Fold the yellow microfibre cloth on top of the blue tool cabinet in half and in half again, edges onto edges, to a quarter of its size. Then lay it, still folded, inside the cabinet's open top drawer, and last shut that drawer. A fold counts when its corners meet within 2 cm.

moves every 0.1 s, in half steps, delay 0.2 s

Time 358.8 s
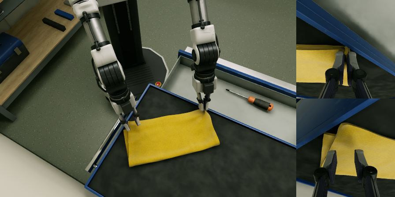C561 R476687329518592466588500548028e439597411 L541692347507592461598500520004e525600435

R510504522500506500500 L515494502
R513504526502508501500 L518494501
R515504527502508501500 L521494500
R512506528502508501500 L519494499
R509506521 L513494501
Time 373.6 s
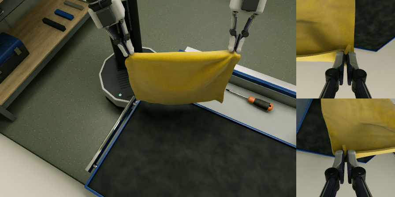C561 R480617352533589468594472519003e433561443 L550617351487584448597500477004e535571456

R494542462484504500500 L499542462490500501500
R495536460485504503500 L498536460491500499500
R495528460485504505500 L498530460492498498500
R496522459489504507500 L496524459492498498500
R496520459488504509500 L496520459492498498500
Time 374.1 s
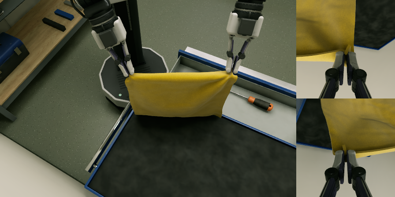C561 R480627343532585457595475521003e434565439 L550627342486581443597500476004e536579450

R496520459488504509500 L497520457492500498500
R496518459486504508500 L498520460492500498500
R496514467490504506500 L497516468
R496510479493504505500 L499510478496498500500
R498502492
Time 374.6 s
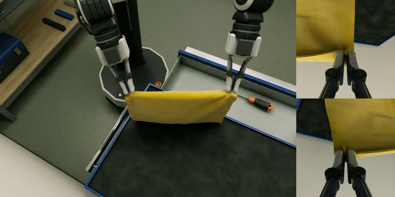C561 R480633332525582449597483520003e436571432 L549633331487578439597498477004e536590442

hold
L499496506498500499500
R495498504
hold
hold
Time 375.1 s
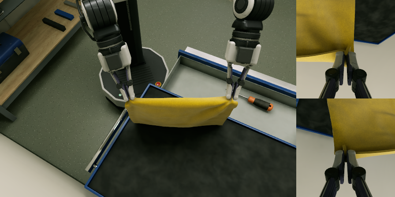C561 R480634329523581446597485519003e437573430 L549634328488577437597497478004e536595439

hold
hold
hold
hold
R499508495496502502500 L500508496495500497500
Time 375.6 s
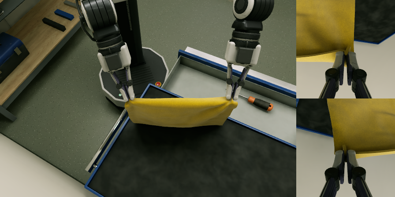C561 R480635329523581446597485519003e437573430 L549635327488577437597497478004e536595439

R499518486495502504500 L501518487490498497500
R501530475493504508500 L502530476487498495500
R503534467492504509500 L503534470485498494500
R502538464490506510500 L504540465483498493500
R501538466490504510500 L504538465481498494500
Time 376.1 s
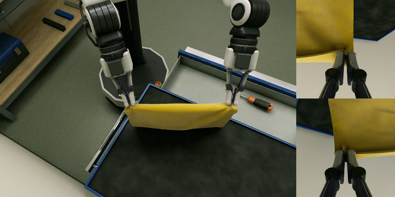C561 R480639325519580443598489518003e438575428 L549638324490573432597494478004e536596438

R500538468491504508500 L503540467480498495500
R499538469492504507500 L499538469479498497500
R496540467494504506500 L497540468477500500500
R493540468497504505500 L496542470475502504500
R493540468498504503500 L498542471474502506500
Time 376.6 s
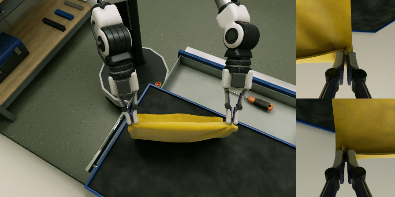C561 R481648316512577437599497515003e441585421 L550649314493562422597487481004e536605434

R495538469498502503500 L499540474474502506500
R493530475498502503500 L499532481479500504500
R493520484 L500522488485500503500
hold
R495502501
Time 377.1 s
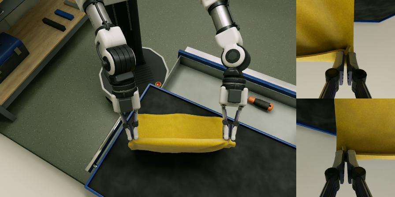C561 R481658308509577437599499513003e441597413 L550658306489546412598488481004e537617431

hold
hold
hold
hold
R495498504
hold
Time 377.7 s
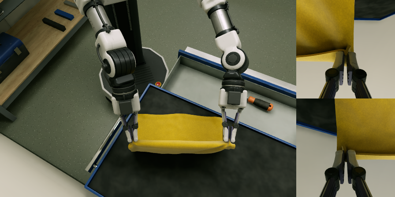C561 R481659307509577436599500513003e441599412 L549659305488544411598488481004e537621430

hold
hold
hold
R499504513502500501500 L504504521507498500500
R503508527504500500500 L506508533517498498500
R507512543509500501500 L509512549527500497500
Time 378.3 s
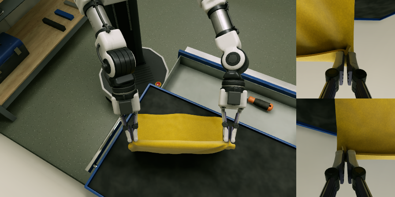C561 R481659307509577436599499513003e441598412 L549659305488544411598488481004e537621430

R510514552512500500500 L510516559534500497500
R512518555512500500500 L514518561537498496500
R510524554514498499500 L514522561540498495500
R509532556523498497500 L513532558538500499500
R508542555531498495500 L511540557534502501500
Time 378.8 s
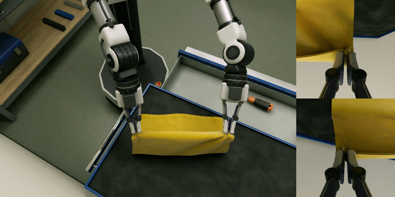C561 R483662316509580441599498513003e444594416 L552662315489562422597491479004e538612433

R505550556534498492500 L509548556533504503500
R504552553534498492500 L507550552531506502500
R503554548528498495500 L506552545527504502500
R502552540522498499500 L506552538520500498500
R503552534515498502500 L504554533516498496500
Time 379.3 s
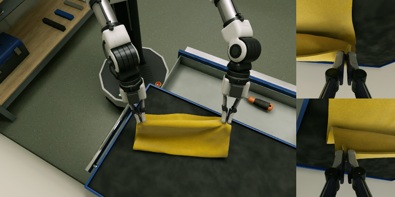C561 R485673329514591461599490514003e444594417 L554673327487581443597498475004e540612433

R503552532514500503500 L502552529516498496500
R501550526511500504500 L500548523515498497500
R499542518510500503500 L500542516511498497500
R499532511 L499532511508500498500
R498520508503500502500 L497522510506500497500
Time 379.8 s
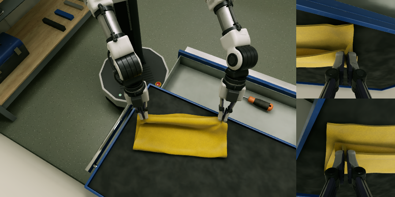C561 R487686337514596474599490513003e446599415 L556686333489589456597500476004e541617432

R496510507 L498508508
hold
hold
hold
hold
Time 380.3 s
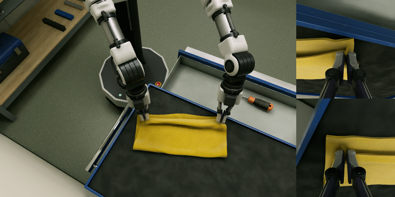C561 R487691338512597477599490513003e447602414 L556691334490591460597500476004e540622431

R497500510 L499500511
R497502514 L498500515
R498504515 L497502517
R500506512 L496504516
R502512508 L494508510
R504516505 L493510505
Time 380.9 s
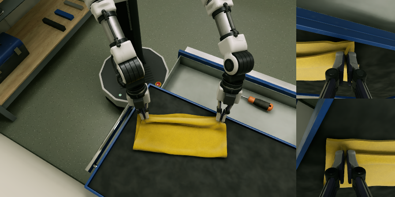C561 R487691340512597477599490513003e448601415 L555691336490591460597500476004e540619431

L494508503
hold
hold
hold
hold
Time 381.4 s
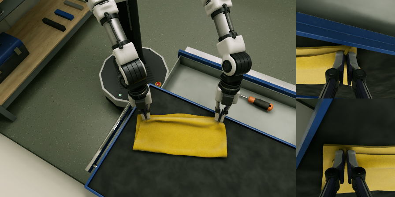C561 R488694340512597477599491513003e448603415 L555694336490591460597500476004e540619431

R496500502500500500513 L501498503500500500512
R492500502500500500520 L503498502500500500519
R486498501 L506498501
R483496502500500500511 L508498502500500500511
R481498501 L508496502
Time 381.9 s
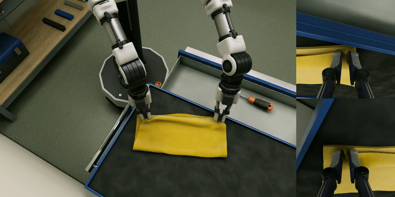C561 R488694340512597477599491513019e448603414 L555694336490591460597500476019e540619431

R481496501 L508492502
R486484501 L503480502
R492468502 L500468504
R498456503 L497454505
R498454503 L497454505
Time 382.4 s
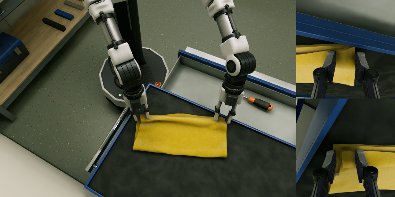C561 R484693340512597478599491513030e446600414 L558692335490591460597500476030e542621431

R498470503 L497468505
hold
hold
hold
hold
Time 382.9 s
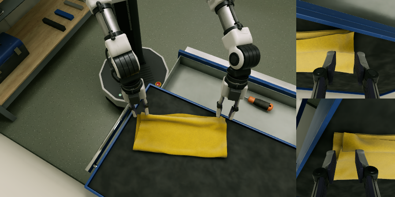C561 R484685340512597477599491513030e446596416 L558684336490591460597500476030e541617432

R492494502495490497500
R487490499490476494500
R481486496484462491500
R478484494483456490500
R476486493481452489500
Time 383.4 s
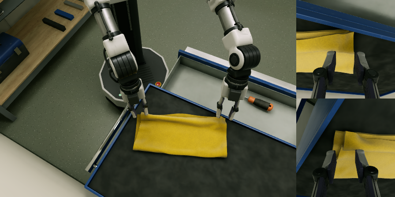C561 R483685339515596475597490520030e445594416 L558685335490591460597500476030e541617432

R474486492480450491500
R475490491480450491500
R478494490481450489500
R479498488482450487500
R479500488482450487500
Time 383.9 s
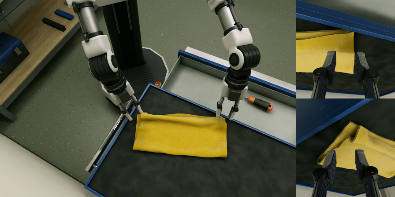C561 R478682337534589471580488559030e436588415 L558685335490591460597500476030e541617432

R479502488482450487500
R479504488483450486500
R480504486481450485500
R479506488483452486500
R484504491485462489500
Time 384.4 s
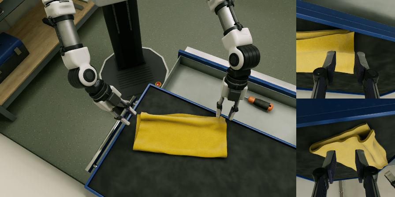C561 R473682333555580477547492588030e424592408 L558685335490591460597500476030e541617432

R488502493491474492500
R496500500493486496500
hold
R500498504
hold
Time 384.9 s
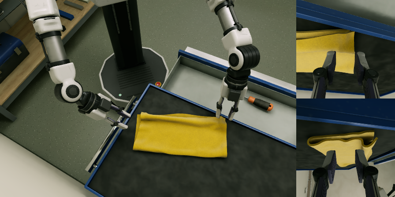C561 R470683330567573487520499598030e416599402 L557685335490591460597500476030e541617432

hold
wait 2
R502498501
hold
hold
R500498504
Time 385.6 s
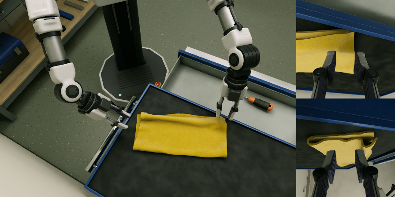C561 R470683330567573487520500598030e416599402 L557685335490591460597500476030e541617432

hold
hold
R507500492502510501494
R516500479502522504483
R528502468502536504500
R535502460501542505492
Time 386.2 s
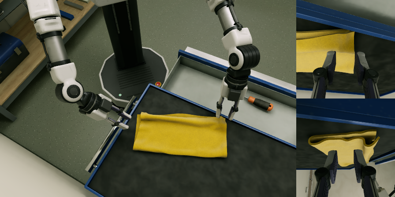C561 R471684329566573485524499597020e417599402 L557685335491591460597500476030e541617432

R536504456501546505500
R536504458500546507495
R531506462501540505500
R528510468500530504500
R523518472501524503500
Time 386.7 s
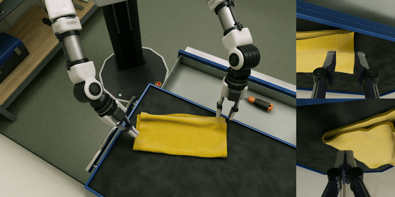C561 R479685319553577465556499583000e427602403 L558685335490591460597500476030e541617432

R518524476501520503500
R513522485
R506518494500506500500
R500516500498502499500
R498516503
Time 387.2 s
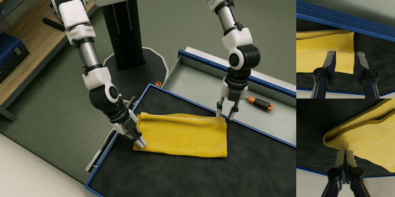C561 R485690312545579458568499573000e433612402 L558685335490591460597500476030e541617432

R498512503
R498506503
R498502503
hold
hold
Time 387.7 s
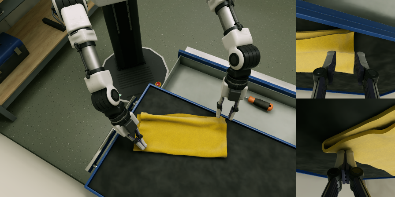C561 R485693312545579458569500572000e434615401 L558685335490591460597500476030e541617432

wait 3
R497498505
hold
hold
R497498505
hold
hold
R497498501
R497498498
R495498493
R494498490
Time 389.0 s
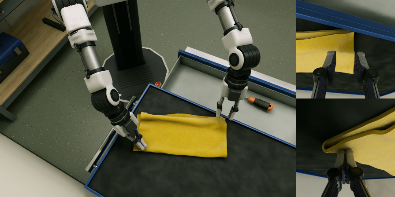C561 R484694311545579458569500572000e433615401 L558685335490591460597500476030e541617432

R494498490
R496498491
R497498489
R496498491
R497496494
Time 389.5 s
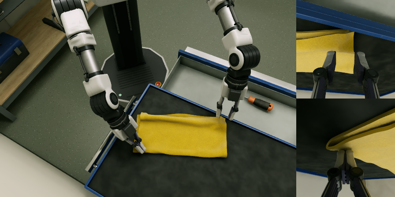C561 R484694308545579458569500572000e432619400 L558685335490591460597500476030e541617432

R498498496
hold
hold
hold
hold
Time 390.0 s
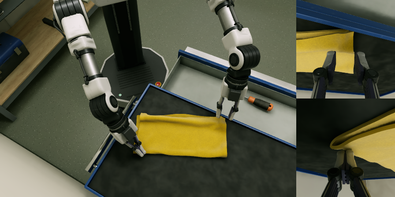C561 R484694306545579458569500572000e432624399 L558685335490591460597500476030e541617432

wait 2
R500490507
R500482512
R502476517499498502500
R504480525
R505486531
R504496533
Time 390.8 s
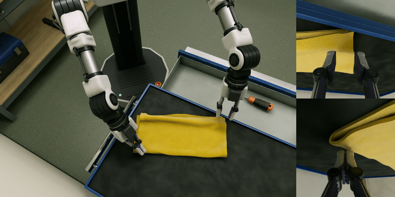C561 R484691307545579458569500573000e432620400 L558685335490591460597500476030e541617432

R501506522
R500512512
R497516505
R498514503
R498510503
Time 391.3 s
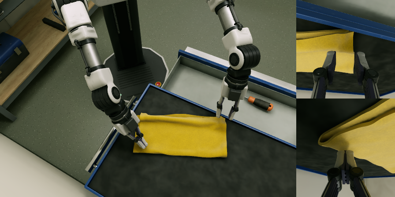C561 R486691312544579458568501573000e434614402 L558685335490591460597500476030e541617432

R498506503
hold
hold
hold
R497500501
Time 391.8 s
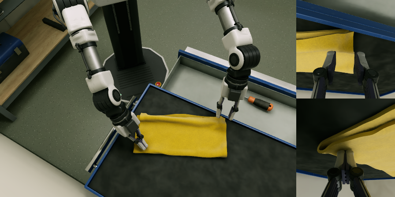C561 R485694311545579458568500573000e434616401 L558685335490591460597500476030e541617432

R497500498
R497500494500502500500
R496498491
R496500491
R496500491
R496498491499500497500
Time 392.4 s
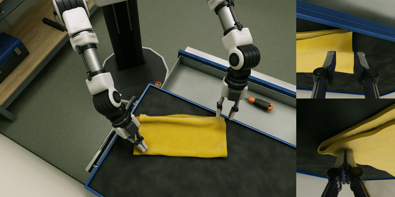C561 R485694310544579458569500572000e434619401 L558685335490591460597500476030e541617432

R496498491
R497498489
R497498489
R497498494
R497500498
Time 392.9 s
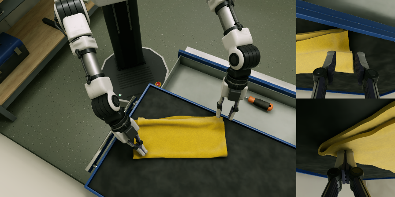C561 R485694306545579458569500572000e433624399 L558685335490591460597500476030e541617432

hold
R497498505
hold
hold
hold
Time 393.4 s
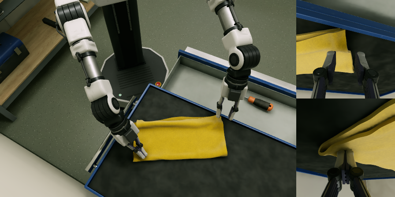C561 R485694304545579458569500572000e432628398 L558685335490591460597500476030e541617432

hold
hold
R498498508
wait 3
R495482509
R492468514500498500510
R478456527498490499508
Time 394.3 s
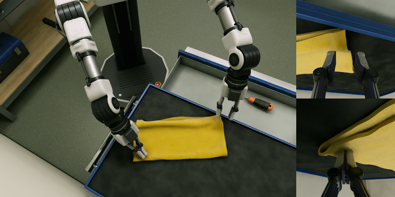C561 R485694304545579457569500572000e432628398 L558685335490591460597500476030e541617432

R465460540498480499515
R455464546498472496500
R453474549499468495517
R451482553499462495500
R455488555499458495505
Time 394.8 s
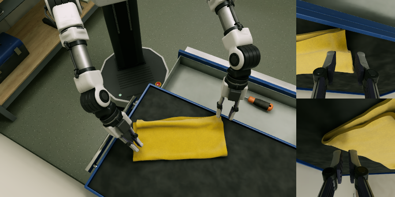C561 R480686310550577461561501580014e428612400 L558685335490591460597500476030e541617432

R458494557499454495500
R463498557499452495503
R470498548500460496500
R480500535499472497500
R491500520501484498500
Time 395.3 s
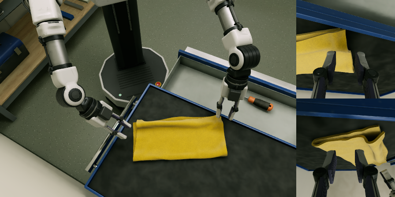C561 R469684323564574480530501596030e417602400 L557685335490591460597500476030e541617432

hold
hold
hold
hold
hold
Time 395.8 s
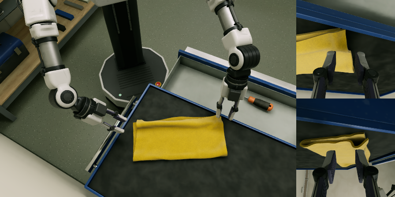C561 R467684327567573489517500599030e414602400 L557685335490591460597500476030e541617432

R500498500
hold
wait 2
R508500507501498510500
R516502512501494522503
R526502515501490531500
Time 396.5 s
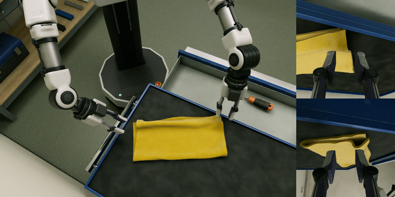C561 R467684326567573489517500599030e414603399 L557685335490591460597500476030e541617432

R530502517501488538505
R532504516502488540500
R531504518503488543500
R530506517503486543500
R523506516503488539500
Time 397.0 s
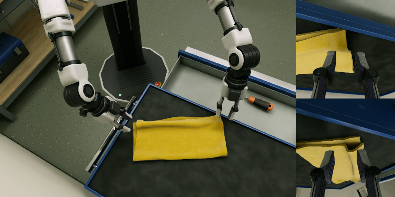C561 R472685329547588495508502600035e425604402 L558685335490591460597500476030e541617432

R520512514502492529500
R515516511501496514503
R508522509
R503526506
R501520505
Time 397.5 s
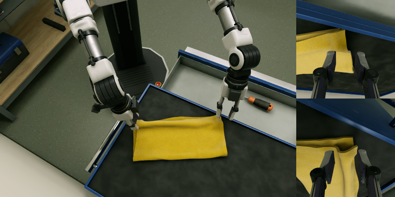C561 R479688332521598499500501600037e436614403 L558685335490591460597500476030e541617432

R501512505
R499506506
hold
R497498505
hold
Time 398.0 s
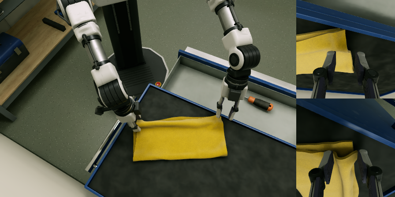C561 R480692332521598500500500600038e437617402 L558685335490591460597500476030e541617432

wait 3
R497498505
hold
hold
R496498502500498500490
R497498498500500500480
R496498495500500500500
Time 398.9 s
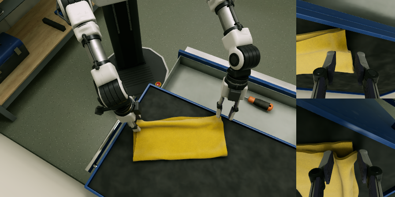C561 R480692332521598500500501600038e437617403 L558685335490591460597500476030e541617432

R498498496500500500490
hold
R498498503500500500497
R498498503
hold
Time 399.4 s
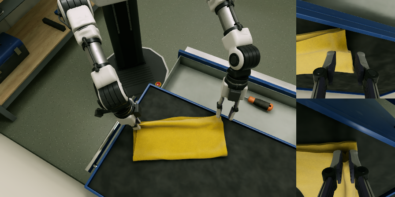C561 R480692330521598500499500600007e436620401 L558685335490591460597500476030e541617432

hold
hold
R496498507
hold
hold
hold
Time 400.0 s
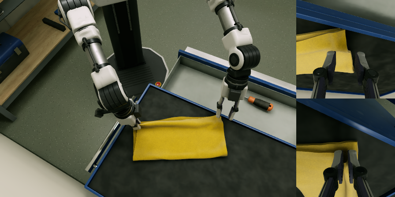C561 R480692330521598500499500600007e436621401 L558685335490591460597500476030e541617432

R497498505
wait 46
R496498507
hold
hold
hold
R494496503
